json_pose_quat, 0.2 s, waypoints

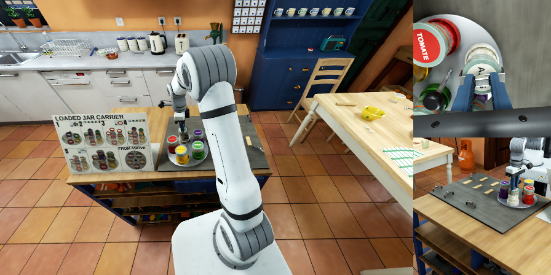R 607 78 127, 0 0 -100, 97 -26 0, 21. Camera 0 127 686, 65 -20 -73, -29 -96 0
{"arm": {"position": [0.607, 0.078, 0.127], "rotation": [0.001, -0.793, -0.609, 0.000], "gripper": 0.021}}

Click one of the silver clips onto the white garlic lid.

{"arm": {"position": [0.607, 0.078, 0.122], "gripper": 0.010}}
